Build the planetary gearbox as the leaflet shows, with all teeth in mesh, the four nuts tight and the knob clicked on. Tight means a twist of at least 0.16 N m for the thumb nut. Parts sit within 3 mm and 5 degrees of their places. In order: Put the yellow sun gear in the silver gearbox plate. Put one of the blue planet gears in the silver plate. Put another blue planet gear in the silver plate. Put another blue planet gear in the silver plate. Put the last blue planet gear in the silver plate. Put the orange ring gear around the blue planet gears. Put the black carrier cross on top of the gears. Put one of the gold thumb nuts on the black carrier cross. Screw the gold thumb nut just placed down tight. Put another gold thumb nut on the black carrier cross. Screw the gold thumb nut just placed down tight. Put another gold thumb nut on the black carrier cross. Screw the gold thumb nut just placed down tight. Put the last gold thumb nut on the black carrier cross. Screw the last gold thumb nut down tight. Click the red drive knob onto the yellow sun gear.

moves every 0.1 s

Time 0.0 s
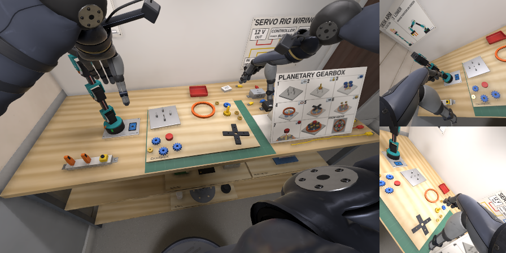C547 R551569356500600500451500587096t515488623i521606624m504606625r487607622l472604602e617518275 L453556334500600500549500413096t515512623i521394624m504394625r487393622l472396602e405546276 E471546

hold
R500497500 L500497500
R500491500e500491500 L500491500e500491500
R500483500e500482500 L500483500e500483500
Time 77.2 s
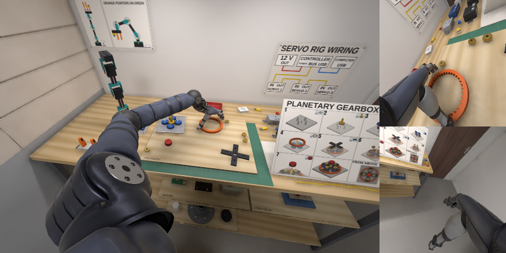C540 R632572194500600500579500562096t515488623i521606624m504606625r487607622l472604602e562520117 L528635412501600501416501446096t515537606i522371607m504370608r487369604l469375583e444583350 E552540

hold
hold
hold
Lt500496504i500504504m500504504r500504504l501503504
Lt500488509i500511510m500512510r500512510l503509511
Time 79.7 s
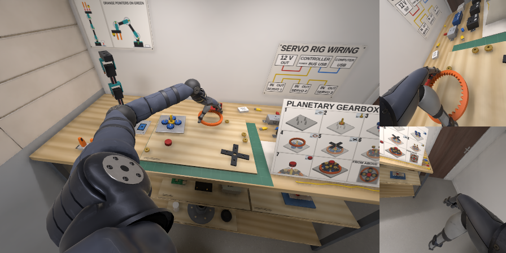C540 R632572194500600500579500562096t515488623i521606624m504606625r487607622l472604602e562520117 L525620412502600502416503446096t515524617i522382618m504382619r487387618l472393601e441579350 E552540

L456473501499498500500t498496501m501506501r501504502
L441489502499498500500
L433499503500497500500
L433501503500497500500r500506502
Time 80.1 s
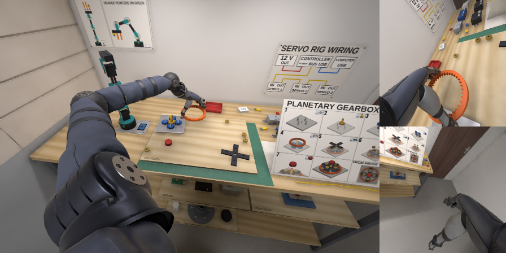C540 R632572194500600500579500562096t515488623i521606624m504606625r487607622l472604602e562521117 L504615412502600502418503443096t515523617i522382618m504382619r488387618l472393601e424564345 E552540

L435501502499497500500
L439502502499497500500e480457481
L450510503500497500500
L464520503
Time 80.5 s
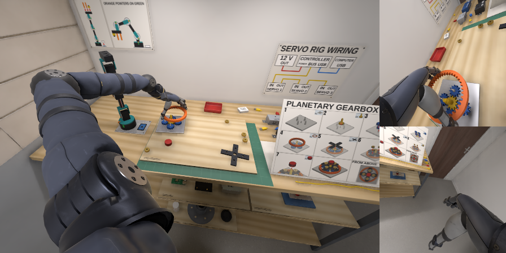C540 R632572194500600500579500562096t515488623i521606624m504606625r487607622l472604602e562521117 L476618414502600502421503439096t515523617i522382618m504383619r487387618l472394601e415546338 E552540

L480525502
L493523502t497497500i498510504m500506502r501506502
L500514500
hold
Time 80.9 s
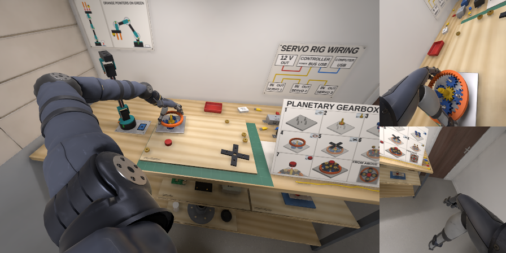C540 R632572194500600500579500562096t515488623i521606624m504606625r487607622l472604602e562521117 L473626414502600501421503439096t516523617i522382618m504383619r487387619l472394601e415548338 E552540

hold
hold
Lt496498500i499510504
L500503499
L500507498499499500500
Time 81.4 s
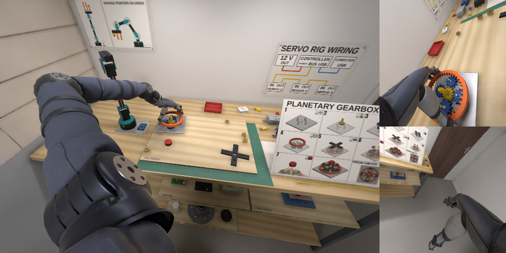C540 R632572194500600500579500562096t515488623i521606624m504606625r487607622l472604602e562521117 L473626414502600501421503439096t515524616i522382618m504383619r487387619l472394601e415548338 E552540

L500508498
L500504499
hold
hold
hold
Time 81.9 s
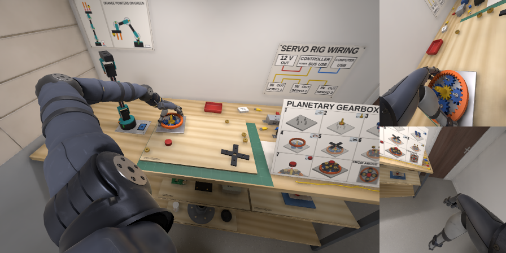C540 R632572194500600500579500562096t515488623i521606624m504606625r487607622l472604602e562521117 L473629414502600501421502439096t515524616i522382618m504383619r487387619l472394601e415548338 E552540

hold
L500500500500499499500
L500501500499499498500
L500502500
L500504500
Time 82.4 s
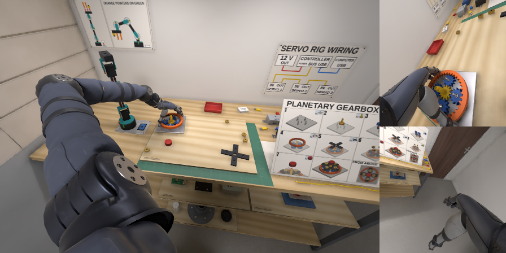C540 R632572194500600500579500562096t515488623i521606624m504606625r487607622l472604602e562521117 L473629414504600500422503438096t515524616i522382618m504383619r487387619l472394601e415549338 E552540

L501504500
L500504499
L500503499
hold
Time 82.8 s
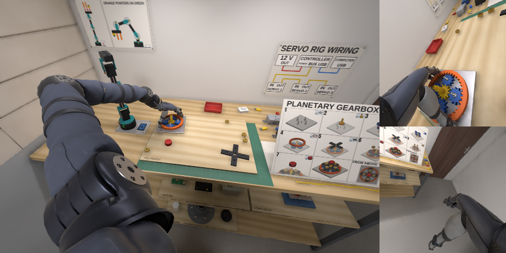C540 R632572194500600500579500562096t515488623i521606624m504606625r487607622l472604602e562521117 L473631413504600500422503438096t515524616i522382618m504383619r487387619l472394601e415549339 E552540

hold
hold
L500501500
L500502500
L500503500
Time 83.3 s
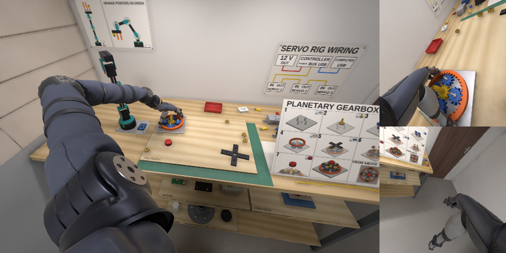C540 R632572194500600500579500562096t515488623i521606624m504606625r487607622l472604602e562521117 L473631413504600500422503438096t515524616i522382618m504383619r487387619l472394601e416550339 E552540

L499503500
L499502500
hold
Lt497497501i499508503m501506501
hold
Lt497498501i499506503m501504501r501504502
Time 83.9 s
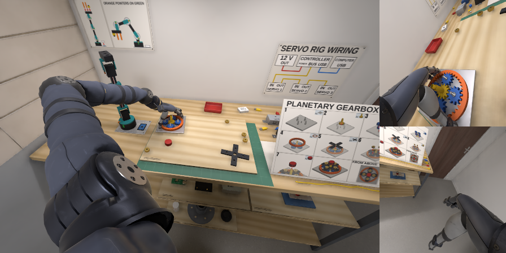C540 R632572194500600500579500562096t515488623i521606624m504606625r487607622l472604602e562521117 L473632414504600500422503438096t515524616i522382617m504383619r487387619l472394601e416550339 E552540

Lt499499500i500502501m500501501r500502501
Lt499501499i500499500m500499500r500499500l500499499
Lt499503498i500498499m500498499r500498498l500498498
Lt497504498i500498498m500497498r500497497l500496497
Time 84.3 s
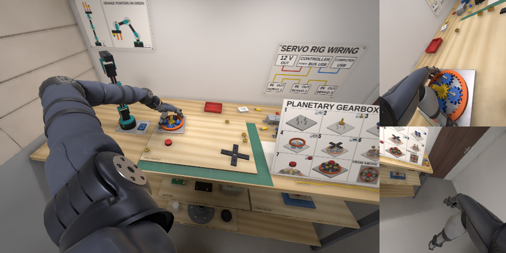C540 R632572194500600500579500562096t515488623i521606624m504606625r487607622l472604602e562521117 L473632414504600500422503438096t514525615i522380617m504381619r487385618l472393600e416550339 E552540

Lt500506496i500495495m500495495r500494495l500493495
Lt502509493i499490491m500491491r500486489l498485486
Lt502505495i499492493
Lt501503496i499496496l499492492
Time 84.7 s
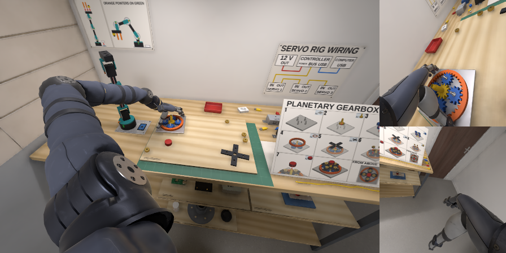C540 R632572194500600500579500562096t515488623i521606624m504606625r487607622l472604602e562521117 L473632414504600500422503438096t515534609i521371609m504373611r487373608l470379588e416550339 E552540

Li500500499l499497497
Li500501500r501499499l500499499
hold
L500499500
L500490499
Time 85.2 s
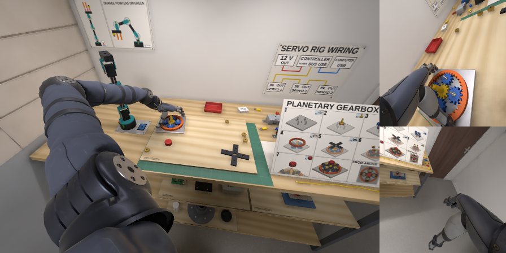C540 R632572194500600500579500562096t515488623i521606624m504606625r487607622l472604602e562521117 L473632413504600500422503438096t515535607i521372608m504371609r488370606l470376585e416550339 E552540

L500479499
L500467500
L501461499
L509461495
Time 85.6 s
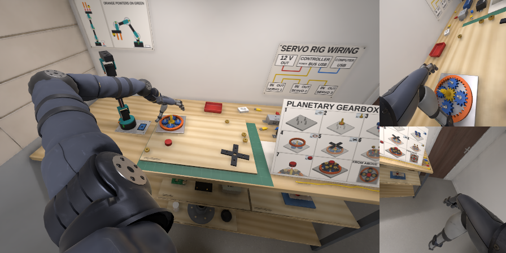C540 R632572194500600500579500562096t515488623i521606624m504606625r487607622l472604602e562520117 L473622413504600500422503438096t515535607i521372608m504371609r488370605l470376585e414545336 E552540

L518467489
L524481485
L524493484
L516500490
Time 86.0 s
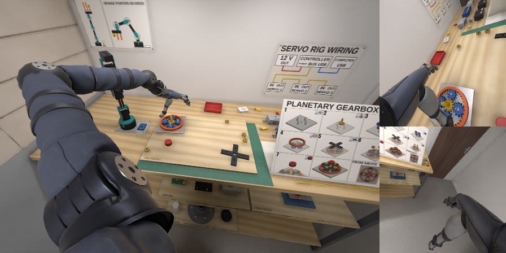C540 R632572194500600500579500562096t515488623i521606624m504606625r487607622l472604602e562520117 L482611408504600500422503438096t515535607i521372608m504371609r488370605l470376585e413540335 E552540

hold
hold
hold
hold
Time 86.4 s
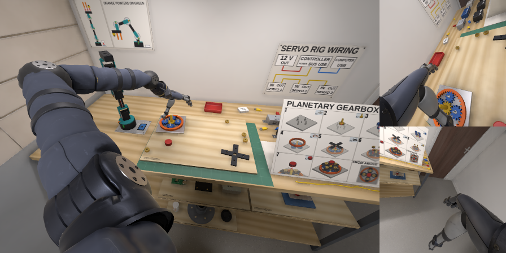C540 R632572194500600500579500562096t515488623i521606624m504606625r487607622l472604602e562520117 L483611407504600500422503438096t515535607i521372608m504371609r488370605l470376585e414540335 E552540

Lt500498503i499503503m500508503r500502501
Lt501492508i497510509m500539506r499520508l501508508
Lt501485512i495517513m501571489r500567501l503539521
Lt499481512i495519512m502571466r501580476l507574506
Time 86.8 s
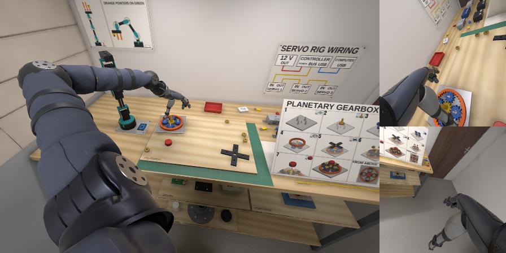C540 R632572194500600500579500562096t515488623i521606624m504606625r487607622l472604602e562521117 L483611407504600500422503438096t516524617i517383619m505428609r487417613l472401602e414540335 E552540

Lt500485508m502544460r503562453l508574471
Li499508503m501516474l506544457
Lt500497501m501504491l502512469
Lm500501498l500500488
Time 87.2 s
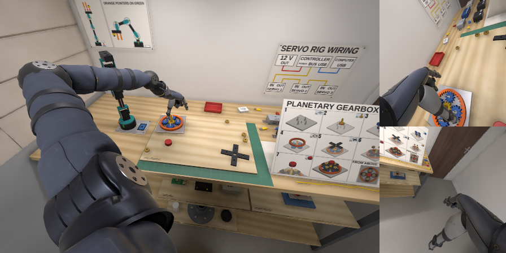C540 R632572194500600500579500562096t515488623i521606624m504606625r487607622l472604602e562521117 L483611407504600500422503438072t515512623i515395624m506456575r490460568l478462563e414540335 E552540

Lr500500498
Ll501500498
Ll501500499
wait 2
L502500498t500497501i500502501
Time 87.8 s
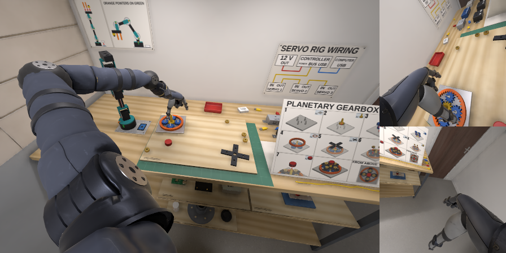C540 R632572194500600500579500562096t515488623i521606624m504606625r487607622l472604602e562521117 L483611407504600500422503438072t515513623i515395624m506456574r490460566l479461560e414540335 E552540

L510500492t500485502i500515502
L521500485499501499500t500483500i499518498e504495502
L533500477498502499500t500486497i500513496
L541500471497503499500t500491491i500510486
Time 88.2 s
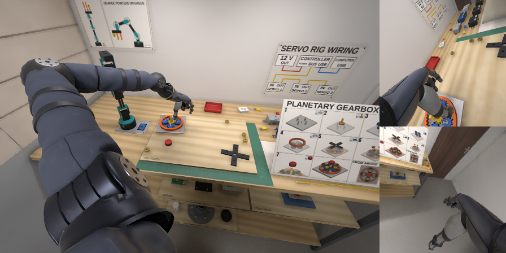C540 R632572194500600500579500562096t515488623i521606624m504606625r487607622l472604602e562520117 L494611399505600498420502439045t515495622i515413622m506456574r490460566l479461560e415538336 E552540

L549500467496504498500t501489484i501510485
L553501466495505497500t501491486i500504492
L554502465494505497500i501503495
L552503464494505498500t499499500i500501500
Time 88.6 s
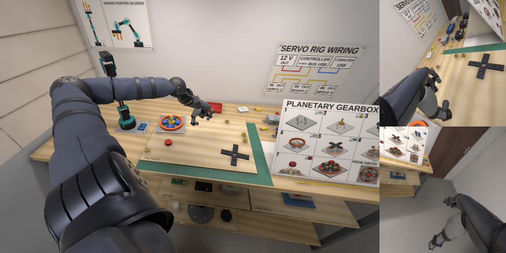C540 R632572194500600500579500562096t515488623i521606624m504606625r487607622l472604602e562520117 L516612384508599490417501445030t516484607i516422609m506456574r490460566l479461560e419551342 E552540

L553502464495505497500t500497501i501505498m500500498r500500498l500499498
L555501464495505497500t500499500i499500500m500500499r500500499l500500499
L556503463495505498500t500496498i500502499m500500499r500500499l500500499
L552508464496504498500t500501498i500499499m500500501r500500501l500500501
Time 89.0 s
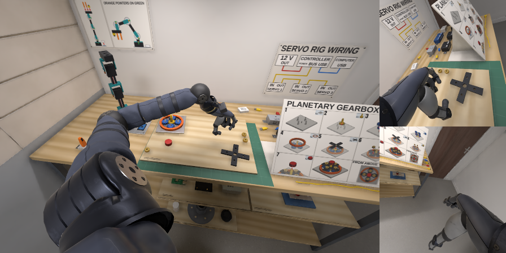C540 R632572194500600500579500562096t515488623i521606624m504606625r487607622l472604602e562520117 L537612370510598482413500450027t516482608i516423609m506456573r490460565l479461559e435582347 E552540

L539520473497503498500t500501499i500499499
L524531484498503498500
L510533493
L502528497
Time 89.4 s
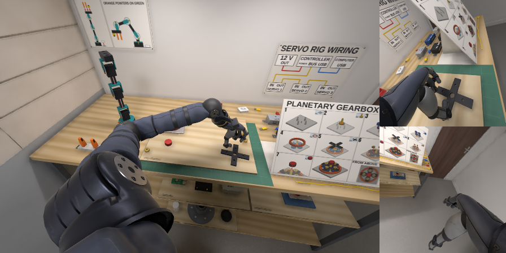C540 R632572194500600500579500562096t515488623i521606624m504606625r487607622l472604602e562520117 L548625362511597479411500454029t516483607i516423608m506456574r490460566l479461560e444592346 E552540

L500516499
L500506500500500500500
hold
hold
L500512497
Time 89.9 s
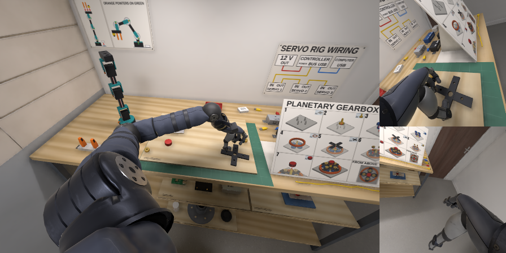C540 R632572194500600500579500562096t515488623i521606624m504606625r487607622l472604602e562521117 L548627362511597479411500454029t516483607i516423608m506456574r490460566l479461560e444594345 E552540

L500523494500501500500
L500526493
L501521496
L501512497
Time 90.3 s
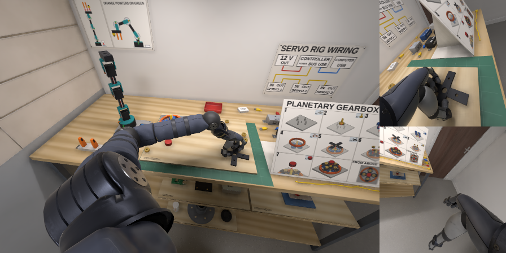C540 R632572194500600500579500562096t515488623i521606624m504606625r487607622l472604602e562520117 L549636360511597479411500455029t516483607i516423607m506456574r490460566l479461560e443597343 E552540

L500507498499500500500
hold
L499506499i499498503
hold
hold
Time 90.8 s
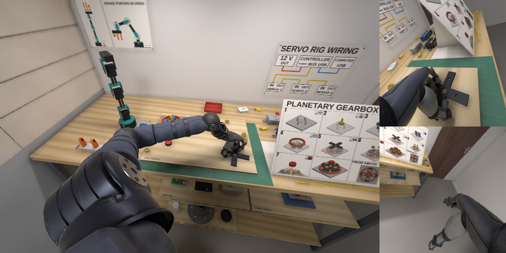C540 R632572194500600500579500562096t515488623i521606624m504606625r487607622l472604602e563521117 L549636360513597479411502454028t516483607i516424606m506456574r490460566l479461560e443597343 E552540

L499508498499500503500i499497504
L500510497
Li499496504
hold
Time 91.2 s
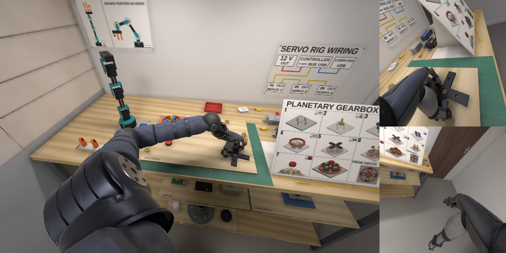C540 R632572194500600500579500562096t515488623i521606624m504606625r487607622l472604602e563521117 L550637360512597480411502454028t516483607i516424606m506456574r490460566l479461560e444597344 E552540

Li499495505
hold
Li499494505
L499505497
L499501497498501502500i498493505
L500501497
